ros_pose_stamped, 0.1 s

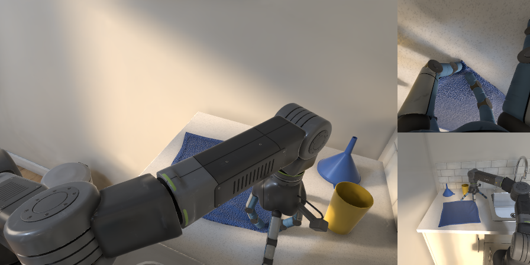R 252 -525 926, 0 0 -100, -14 99 0, 15, tips 0 -16 145, 114 0 129, 0 15 145, -114 0 129. Camera -148 -508 1414, 76 31 -57, 41 -91 5
pose: {position: {x: 0.2517, y: -0.5251, z: 0.9260}, orientation: {x: 0.069, y: -0.998, z: 0.000, w: 0.001}}
gripper: {position: 0.0147}
thumb: {thumb_x: 0.0000, thumb_y: -0.0158, thumb_z: 0.1454}
index: {index_x: 0.1143, index_y: 0.0000, index_z: 0.1293}
middle: {middle_x: 0.0000, middle_y: 0.0148, middle_z: 0.1450}
ring: {ring_x: -0.1143, ring_y: 0.0000, ring_z: 0.1292}

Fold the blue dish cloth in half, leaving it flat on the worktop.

pose: {position: {x: 0.2509, y: -0.5202, z: 0.9240}, orientation: {x: 0.068, y: -0.998, z: 0.000, w: 0.001}}
gripper: {position: 0.0000}
thumb: {thumb_x: 0.0000, thumb_y: 0.0122, thumb_z: 0.1254}
index: {index_x: 0.1083, index_y: 0.0000, index_z: 0.1343}
middle: {middle_x: 0.0000, middle_y: -0.0242, middle_z: 0.1130}
ring: {ring_x: -0.1083, ring_y: 0.0000, ring_z: 0.1342}
